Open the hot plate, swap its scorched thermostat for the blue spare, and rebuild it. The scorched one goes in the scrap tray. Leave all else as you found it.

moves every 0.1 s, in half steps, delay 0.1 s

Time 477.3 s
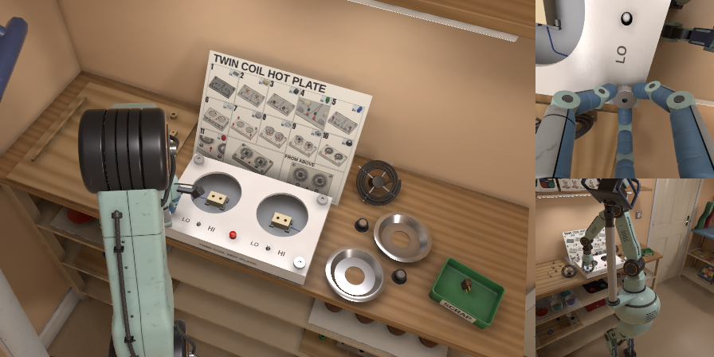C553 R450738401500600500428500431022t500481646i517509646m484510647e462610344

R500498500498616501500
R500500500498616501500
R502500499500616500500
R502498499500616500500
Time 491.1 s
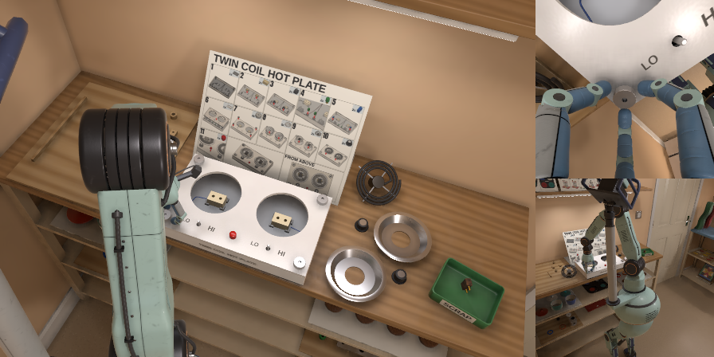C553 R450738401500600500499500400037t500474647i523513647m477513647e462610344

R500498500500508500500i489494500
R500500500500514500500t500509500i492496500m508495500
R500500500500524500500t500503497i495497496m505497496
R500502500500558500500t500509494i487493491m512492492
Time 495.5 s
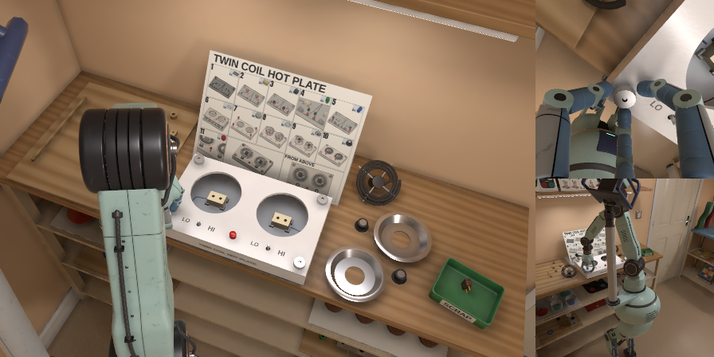C553 R450738401500600500600500494035t500475646i522512646m478512646e462610344

R500500500500386500500
R500500500498386501500
R500500500500388500500
R500500500500388500500
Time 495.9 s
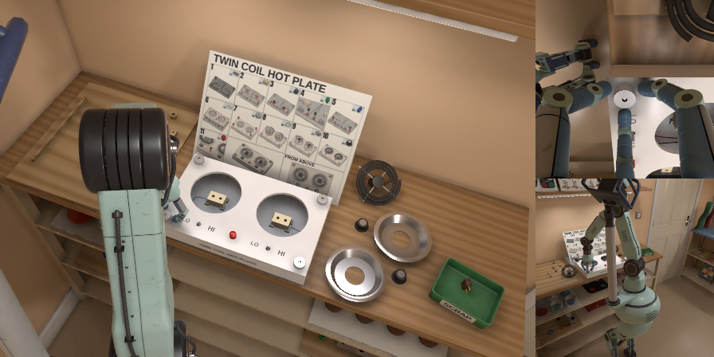C553 R450738401500600500569500572036t500474646i523513646m478513646e462610344

R500500500499386498500
R500500500500384497500
R500500500500386500500
R500500500500388500500
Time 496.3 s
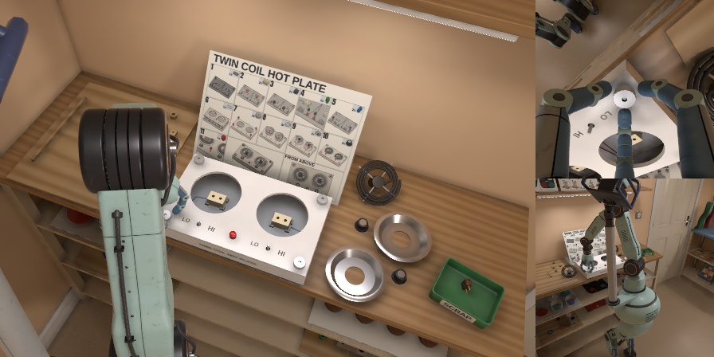C553 R450738401500600500490500600036t500474646i523513646m478513646e462610344

R500500500500388500500
R500500500499386498500
R501500502500386497500
R500500500502386499500
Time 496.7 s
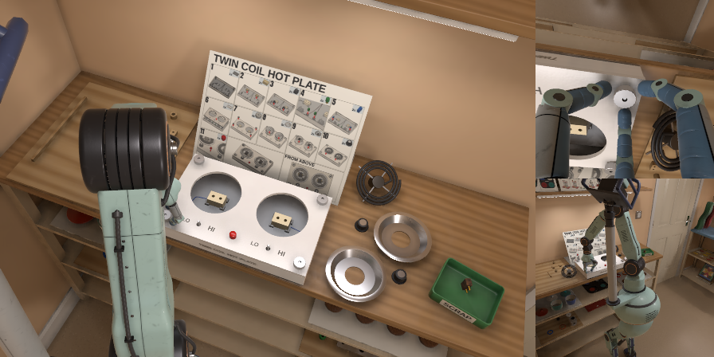C553 R450738401500600500418500558036t500474646i523513646m478513646e462610344

R499500498500386500500
R500500500499386498500
R501500502499386498500
R500500500500394500500
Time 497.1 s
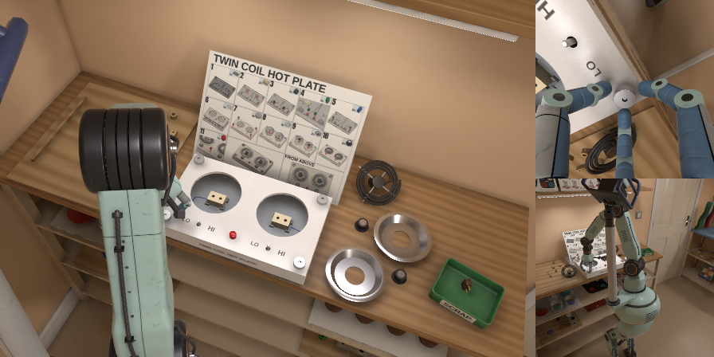C553 R450738401500600500403500476036t500474646i523513646m478513646e462610344

R500500500500434500500
hold
R500500500500496500500
hold
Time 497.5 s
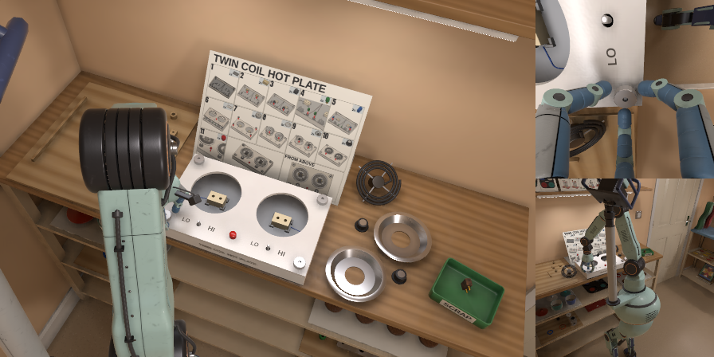C553 R450738401500600500420500440036t500474646i523513646m478513646e462610344

hold
R499502498500504500500t500505500i495497500m505497500
R499502498500508500500t500511500i490494500m510494500
R500500500500514500500t500511500i490494500
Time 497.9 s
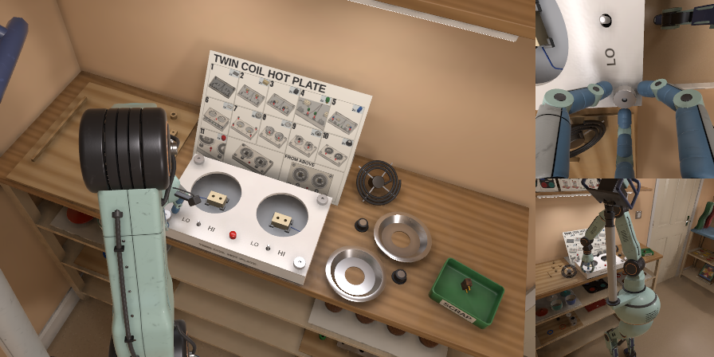C553 R450738401500600500419500441032t500476646i521512647m479512646e462610344

R500500500500524500500t500501500i497499499m502499499
R499500498500558500500t500506496i492495494m508495494
R499502498500594500500t500511493i485491490m515490490
R500500500500612500500t500511494i487493492m513491492
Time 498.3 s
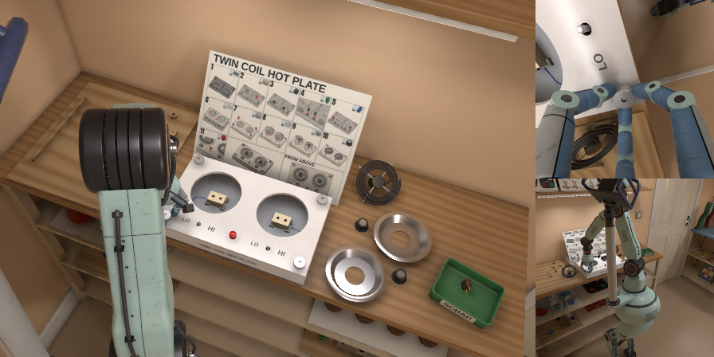C553 R450738400500600500404500471023t500480647i516509646m483510646e462610344

R500498500501616502500t500512494i486493493m514490492
R500498500501614502500t500513493i485492491m516489490
R502498499500614500500t500514493i484492491m516488490
R502498499498614501500
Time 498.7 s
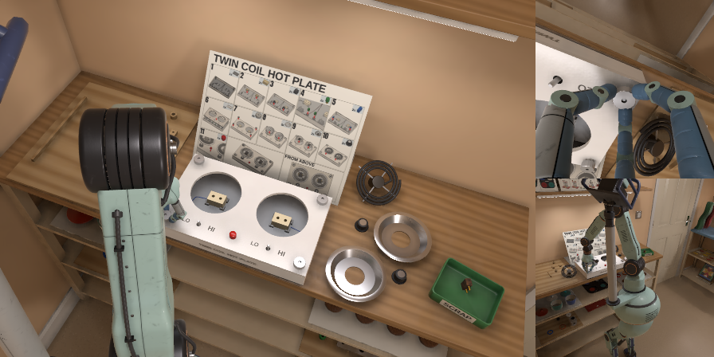C553 R450739401500600500416500554022t500481645i516509645m484510646e462610344

R500498500501614502500t500513494
R500498500501616502500
R502498499500616500500
R502498499498614501500
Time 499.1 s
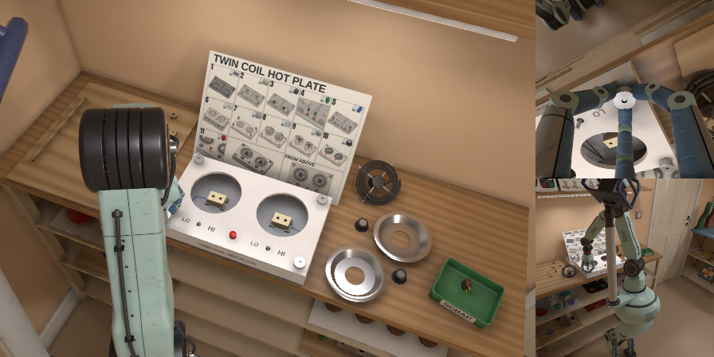C553 R450739401500600500488500599022t500481645i516509645m484510646e462610344

R499498498501614502500
R500498497501616502500
R500498497500614500500
R499498498498616501500
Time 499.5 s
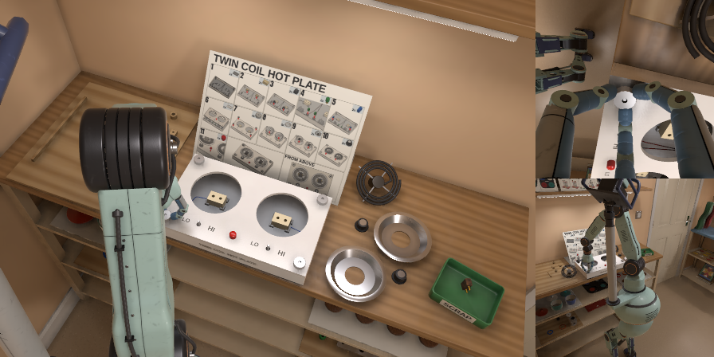C553 R450739401500600500568500573022t500481645i516509645m484510645e462610344

R499498498501616502500i483491490m515487490
R500498497501616502500
R499496498500614500500
R500498500500616500500i480495490m512484491
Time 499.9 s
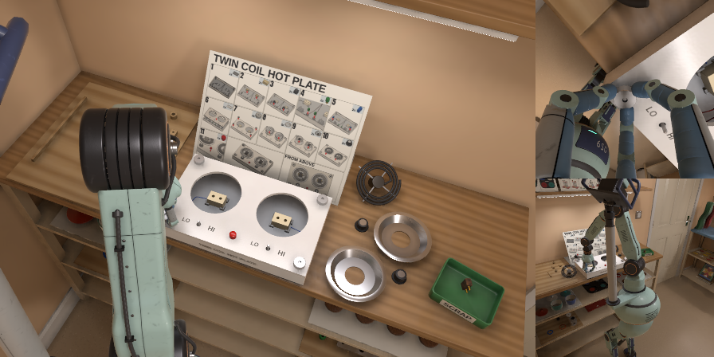C553 R450739400500600500600500495022t500481646i519506645m487512645e462610344

R500498500500616500500
R499498498501616502500i478501491m508479491
R499498498501608502500t500514493i478502491m508478491
R499498498500568500500i478503491m508478490
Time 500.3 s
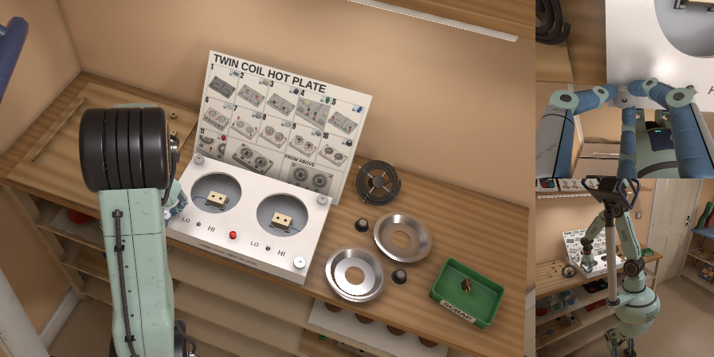C553 R450738401500600501561500421022t500481646i518503645m487514645e462610344

Ri479505492m508476490
hold
hold
Rt500511495i488497494m508484492
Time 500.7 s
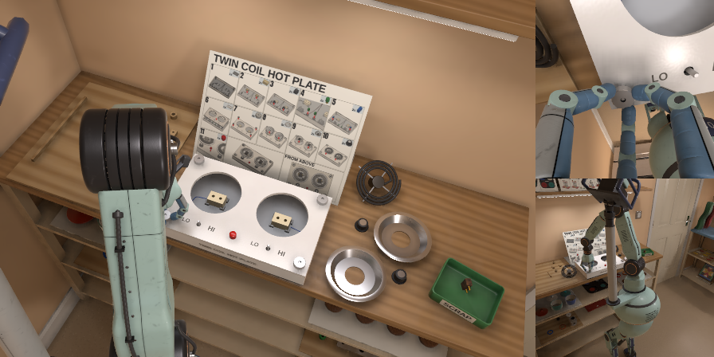C553 R450738400501600500545500411022t500480646i515509645m487513645e462610344

R496502501t500504498i496499498m503495498
R496500501t500499500i501500500m499501500
R498496501t500497500i502501500m496501500
R498484501t500495500i503502500m494501500
R500470500t500492500i507505500m489502501
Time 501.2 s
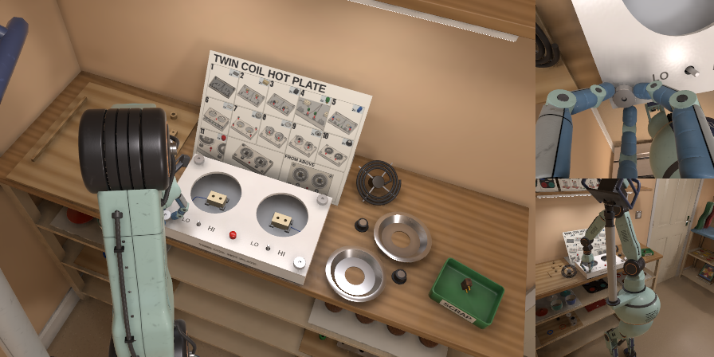C553 R450738401501600500545500411027t500477646i518510646m486515645e462610344

R499464498t500494501i508505501m490501502
R499466498i506503501m493499501
R500480500m496499501
hold
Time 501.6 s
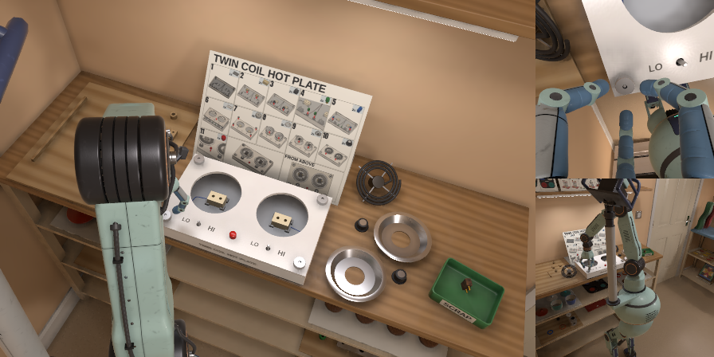C553 R449731400501600501545500411042t500471647i525514646m476516646e462608339

hold
hold
Rt500499500i501501500m499500500
Rt500488503i511507503m489506503
Rt500460502i534520503m465519502
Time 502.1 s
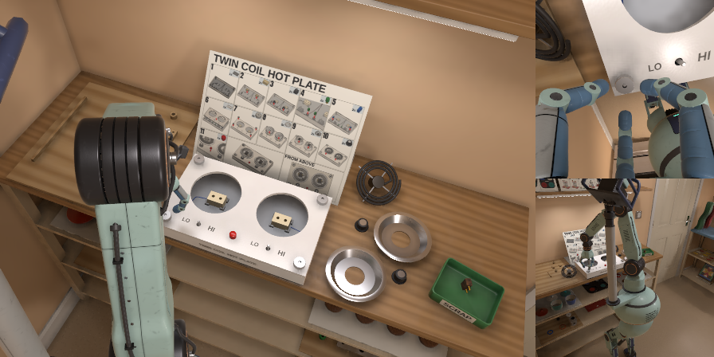C553 R450730400501600500545500411043t500470647i525514646m475515647e463608338

Rt500437490i556533491m444532491
Rt500438480i558534480m442533480
Rt500457478i541524479m459523479
hold
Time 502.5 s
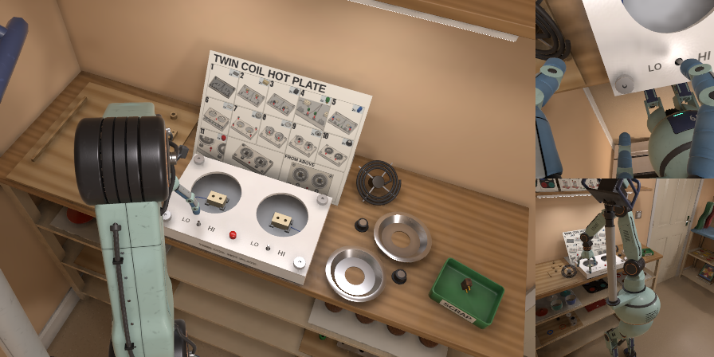C553 R450730401501600500545500411142t500411641i575544643m425543643e462608338

Rt500492493
Rt500493493
Ri500500499
R504500499t500505504i494496504m506497504
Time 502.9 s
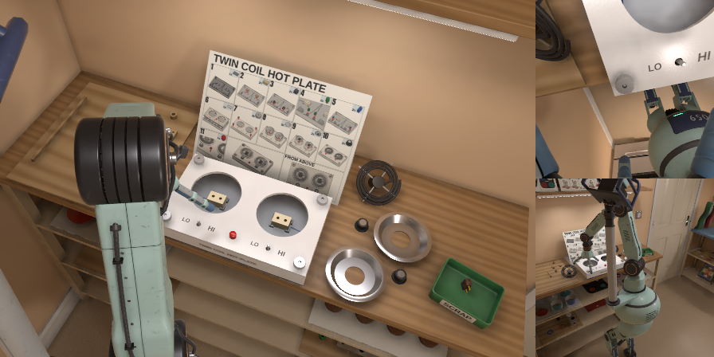C553 R450730401501600500545500411142t500392628i596556629m404555629e462608338

R521498495500502500500t500512510i488493508m512494508
R542498487500506500500
R572496480500508500500t500512509i491495506m509495506
R599494473500510500500t500510507i494496505m507496505
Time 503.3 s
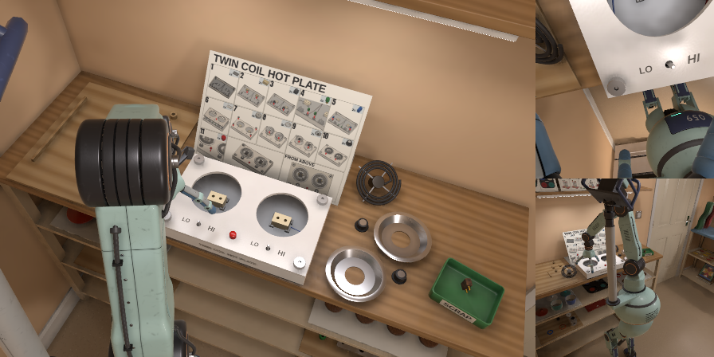C553 R454730399500600500543500410142t500401635i586550636m414550636e464607337

R611492469500510500500t500504503
R615494468499512498500t500503502i496498503m504498503
R619498466499512498500t500499499i498499501m501499501
R617502467499512498500t500503501i494497503m505497503
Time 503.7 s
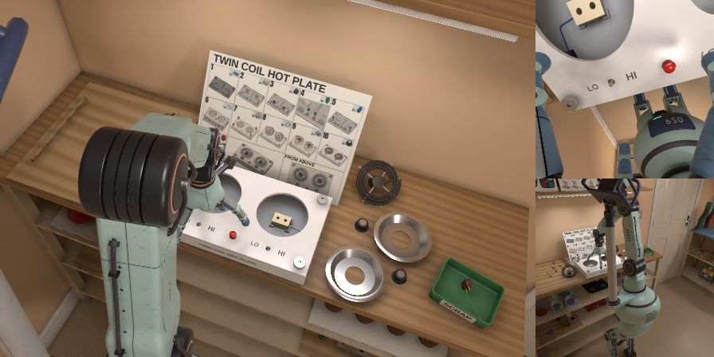C553 R477729393499600500535501406142t500409641i580546640m421546640e468606331

R617506467499512498500t500502501i498499502m502499502
R618510469499512498500t500504502i494496503m506496503
R618512469498512497500t500510504i486492506m514492506
R618512469498512497500t500501501i497498502m503498502
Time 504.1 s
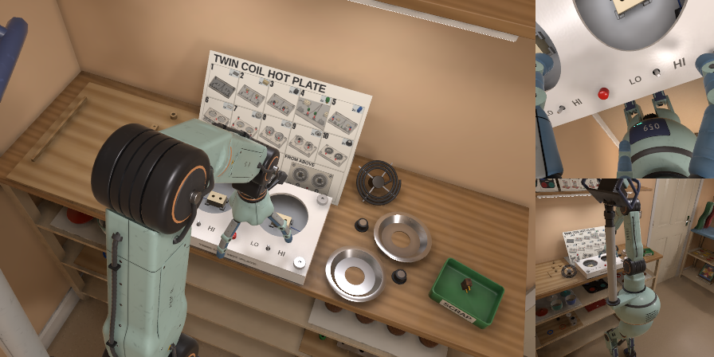C553 R503730386498600501527501404142t500411642i576544643m424544643e473607331

R619514466500512497500t500507503i491495504m509495504
R617516467500512497500t500494498i508505496m492505496
R617520467499512498500
R615524468498510497500
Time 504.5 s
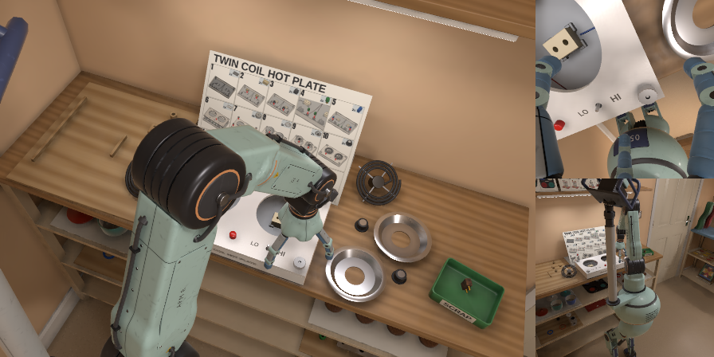C553 R528733379499600501518501402142t500417645i568539647m432539647e483610336

R614526470498510497500t500498499i504502498
R605526471499510498500
R582520477500508497500
R555514485500506497500
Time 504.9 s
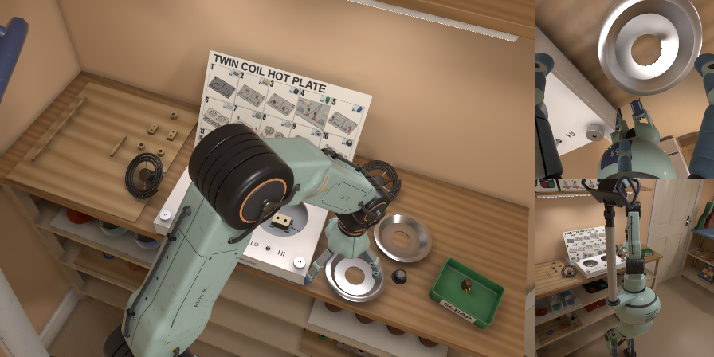C553 R552738372498600500510500400142t500411643i576544643m424544643e498617340

R527506493
hold
hold
hold
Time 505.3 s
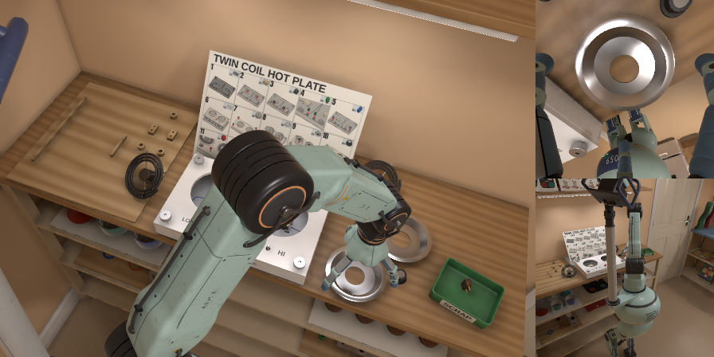C553 R560740370499600500507500400142t500411643i577544643m424544642e503619340

R506518505
R513534511
R514544509
R510546507
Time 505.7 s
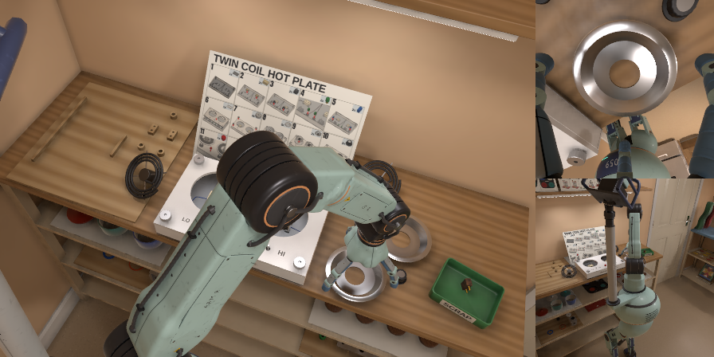C553 R561743371500600500507500400142t500411643i577544643m424544642e505621342

R505536504500500497500
R503520500
R500510500
hold
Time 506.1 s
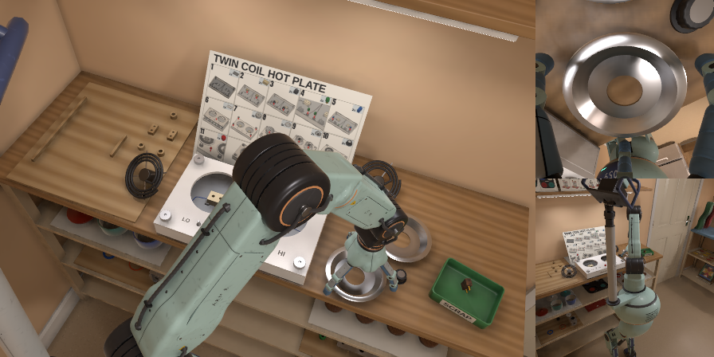C553 R563751372500600500507500400142t500411643i577544643m424544642e509625344

hold
hold
Rt500513504i492495504m508495504
hold
Ri492496503
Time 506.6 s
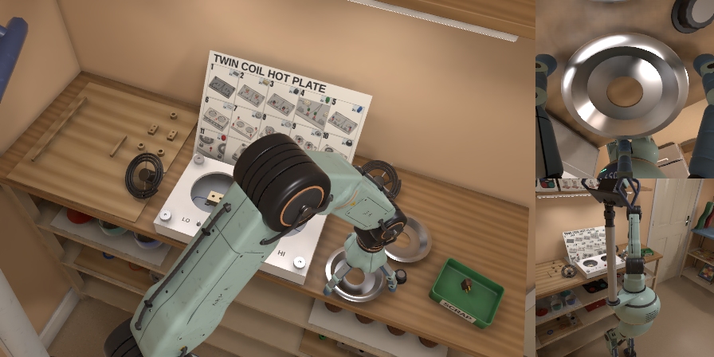C553 R563752372501600500507500400142t500417645i573542644m427542644e510625345

Rt500503501i489494502m510494502
Ri488493501m512493501
Rt500491498i498499501m502499501
Rt500497500i495498503m505498503
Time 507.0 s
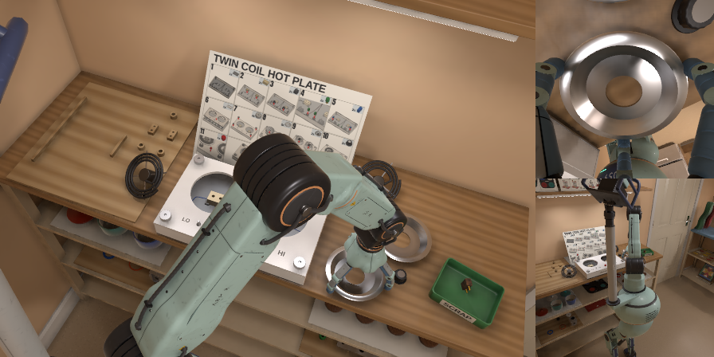C553 R563752372501600500507500400139t500421646i566537646m433537646e510625345

Rt500502501i489495504m511495504
R500498500t500505502i488494504m512494504
R500496500i488495503m512495503
R499492498
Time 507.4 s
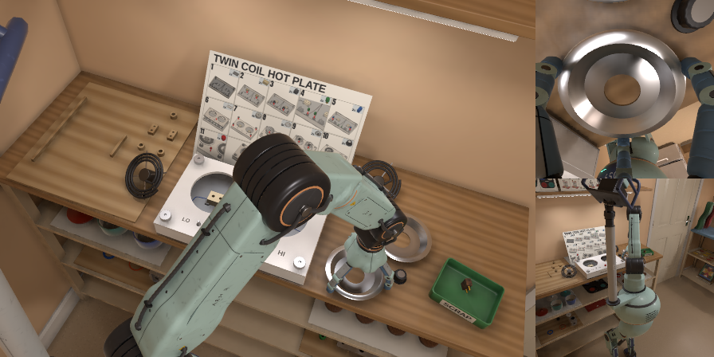C553 R563751372501600500507500400139t500419646i566536647m433536647e509625344

R499486498
R499476498
R499464498500500503500
R500460500
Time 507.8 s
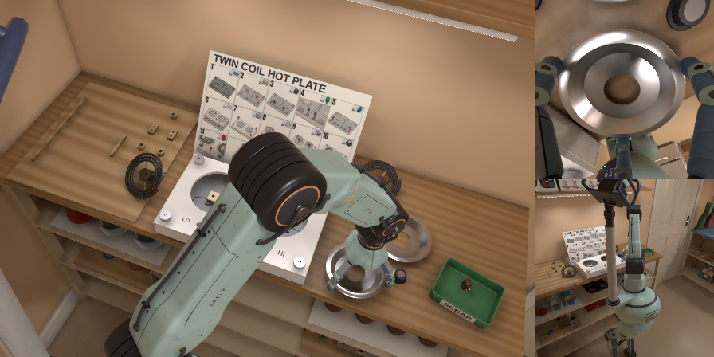C553 R562747372500600500507500400139t500419646i566536647m434536647e508624343

R500468500
R500478500
R500490500
hold
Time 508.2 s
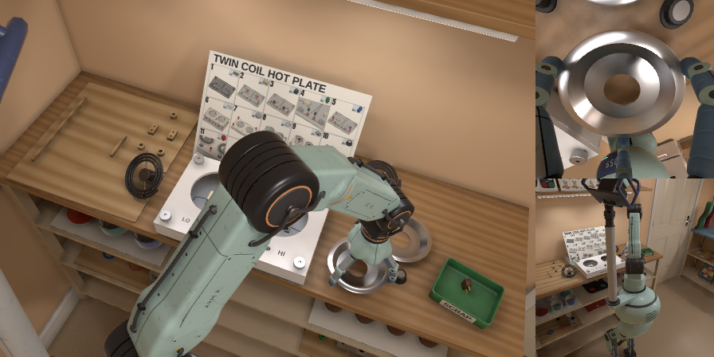C553 R562741372500600500507500400139t500419646i566536647m434536647e505621341

hold
R487490512500484500500
R469480525500464500500
R446466541499442498500m511497503
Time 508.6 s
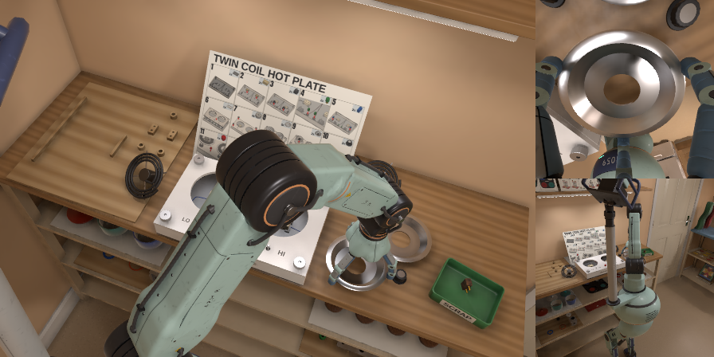C553 R560740374499600500516500401139t500419646i566536647m434536647e504620341

R429458556500422500500i489497502
R418460564500410500500
R418466567500406500500
R416474568500406500500
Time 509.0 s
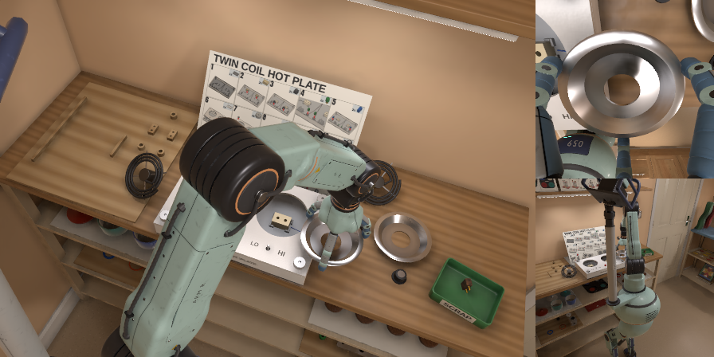C553 R545731386501600500569499428139t500419646i566536647m433536647e494616342

R416484565501408502500
R418494564501410502500
R425500559498416501500
R441502548498434501500
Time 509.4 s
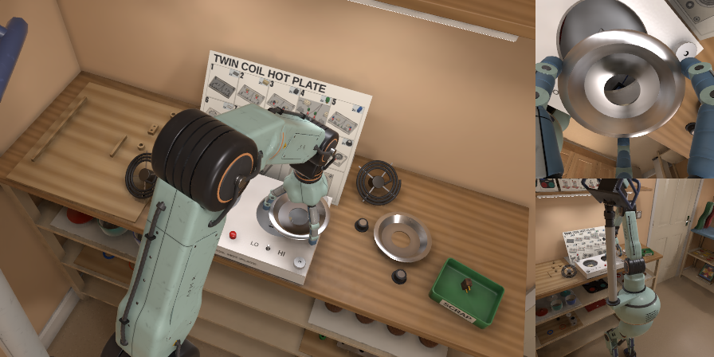C553 R527729400501600500599499489139t500419646i566536647m433536647e485614344

R461504531501456502500
R482502516501478502500
hold
R500500500501500502500
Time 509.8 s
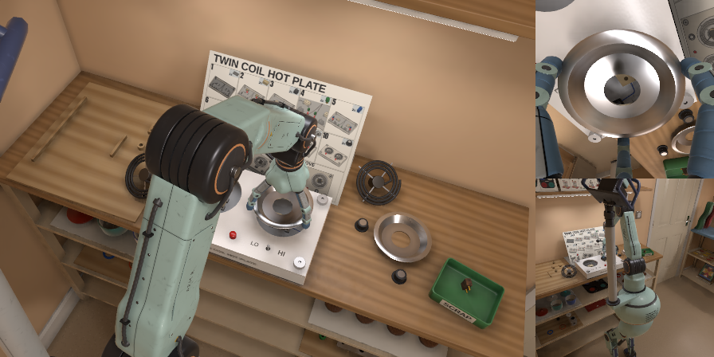C553 R520729406501600499598499518139t500419646i566536647m433536647e483614347

hold
hold
R502514499
R503528500
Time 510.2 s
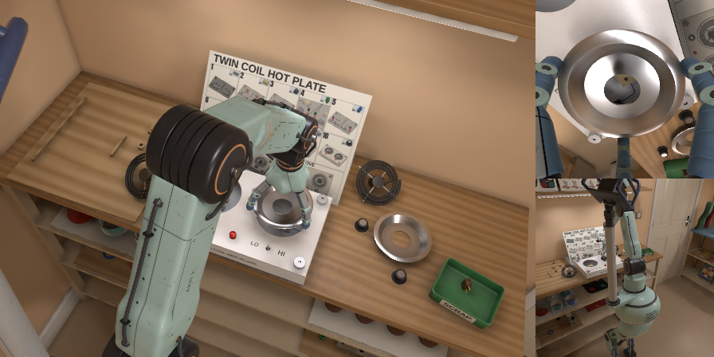C553 R520729406500600500598500517139t500419646i566536647m433536647e483614347

R504536499
R503538498
R502532499
R500518500
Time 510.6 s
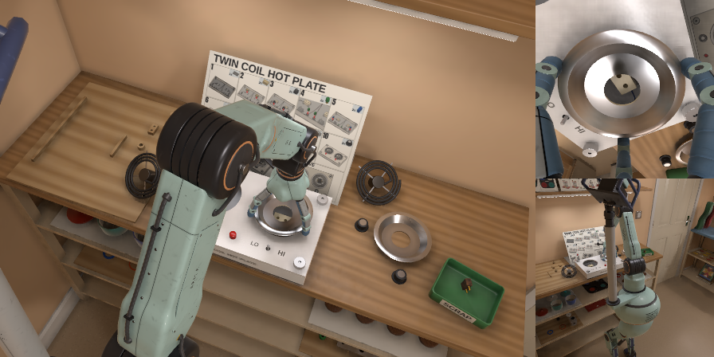C553 R520737406500600500599500517139t500419646i566536647m433536647e485617350

R500508500i488497503
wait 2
Rt500502501i494498502m506498502
R500498500t500499500i500499500m501500500
Rt500498500i502501500m498501500
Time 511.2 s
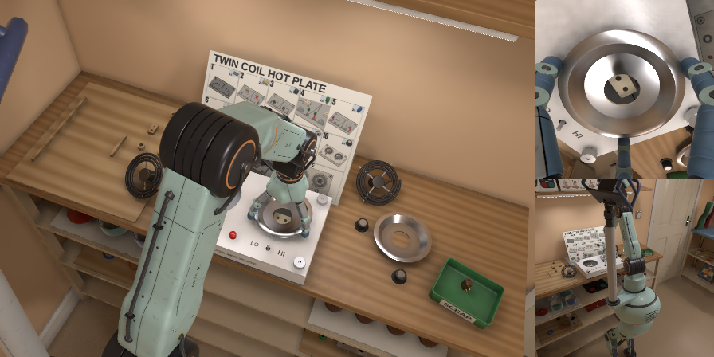C553 R520739406500600500598500517139t500419646i566536647m433536647e486618351

R500496500t500496499i503502500m496502500
Rt500492496i509506497m492505497
R500494500t500495497i508506496m493505496
R500480500i506505497m495505497
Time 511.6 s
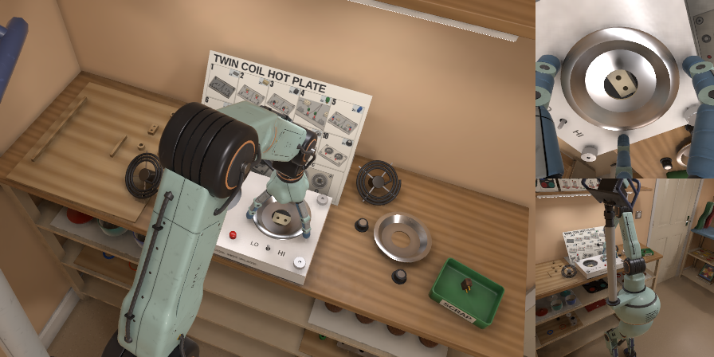C553 R520738406500600500598500517142t500415645i570538647m429539647e486617351

R500464500
R500454500i501502499
R500454500
R499472498
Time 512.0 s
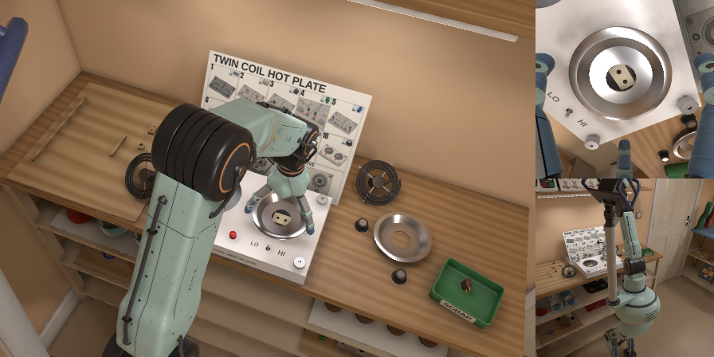C553 R520731406500600500598500517142t500412643i576543644m424544644e484615348

hold
Rt500501500
hold
R503500500t500499500i501501500m499501499
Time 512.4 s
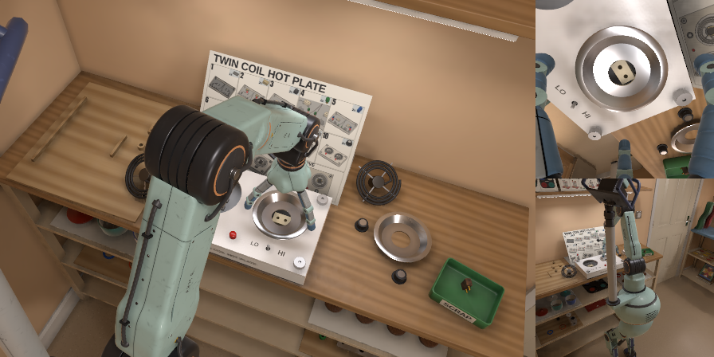C553 R520728406500600500598500517142t500412643i576544643m424544644e483614346

R523498498
R548496495
R579496490
R605496485
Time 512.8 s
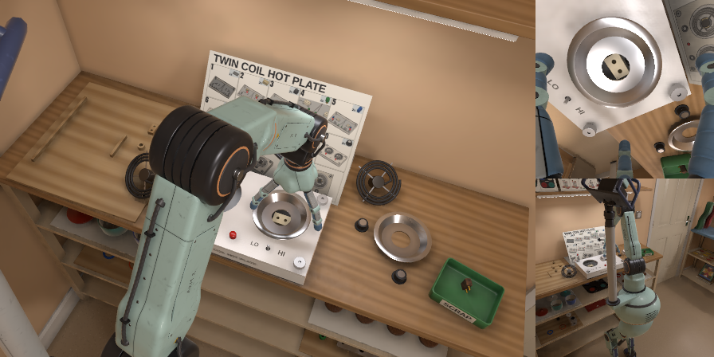C553 R525727405500600500599500517142t500411643i577545643m423544643e485615347

R619502483
R624508484
R624512484
R623518483
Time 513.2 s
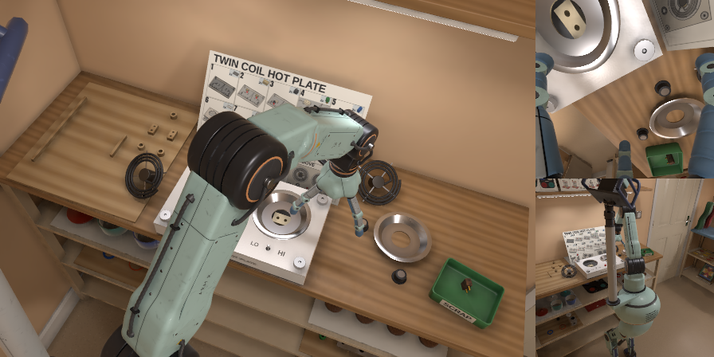C553 R550728402499600500598501517142t500411643i577545643m423545643e497621349

R622524484
R620530485
R615534486
R608538486
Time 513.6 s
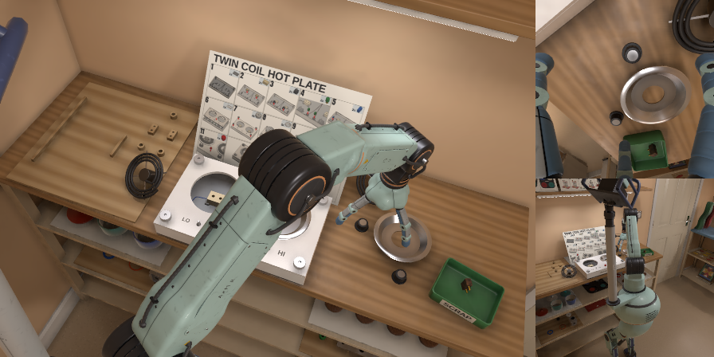C553 R577733398499600500598501517142t500411643i577545643m423545643e513633352

R585532491
R557522493
R528510497
R507504500
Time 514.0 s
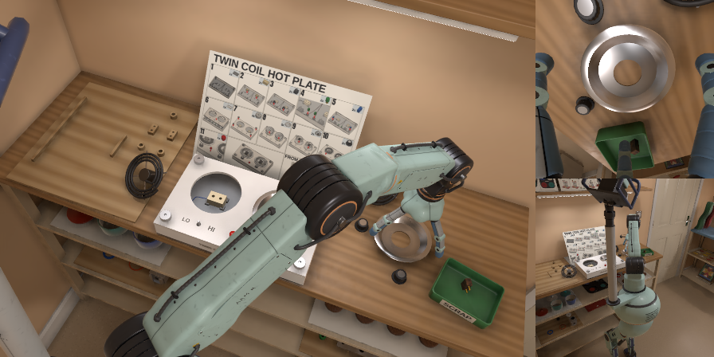C553 R596739396499600500599501517142t500411643i577545643m423545643e526647353

hold
hold
R495516506
R491536511
